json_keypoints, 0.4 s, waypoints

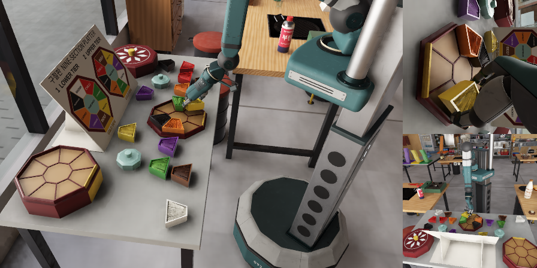R 441 281 58, 44 -23 -87, 24 96 -14, 38, tips 16 11 124, 14 83 125, 6 45 65. Base. Camera -244 1022 793, 48 -57 -67, -74 -67 3
{"arm": {"points": [387.9, 308.7, 162.4, 433.9, 253.0, 62.4, 447.9, 308.7, 54.5], "thumb": [16.3, 10.7, 124.2], "index": [14.3, 82.5, 124.9], "middle": [6.4, 44.8, 64.7]}, "base": [0.0, 0.0, 0.000]}

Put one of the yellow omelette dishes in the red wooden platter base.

{"arm": {"points": [387.3, 308.4, 139.0, 435.4, 260.2, 37.9, 445.7, 301.1, 32.2], "thumb": [15.3, 15.7, 124.2], "index": [15.3, 77.6, 124.9], "middle": [6.5, 44.8, 64.6]}}
